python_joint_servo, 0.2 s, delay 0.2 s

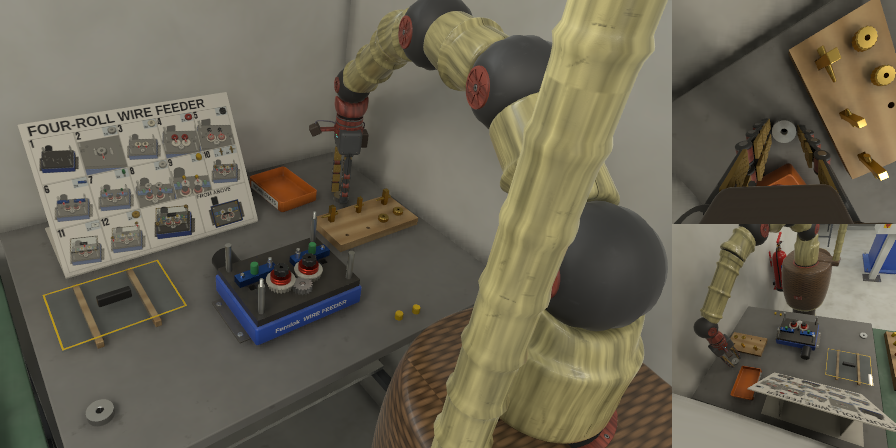R joints 12 60 20 47 0 53 97, 800 -163 27, 0 0 -100, -94 33 0, 43. Torso joints 281. Base. Camera -198 441 726, 71 -42 -57, -46 -88 8
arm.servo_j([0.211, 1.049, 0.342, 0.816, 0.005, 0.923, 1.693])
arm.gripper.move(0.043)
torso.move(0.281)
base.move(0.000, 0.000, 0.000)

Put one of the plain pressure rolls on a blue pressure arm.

arm.servo_j([0.211, 1.040, 0.343, 0.822, 0.005, 0.924, 1.693])
arm.gripper.move(0.030)
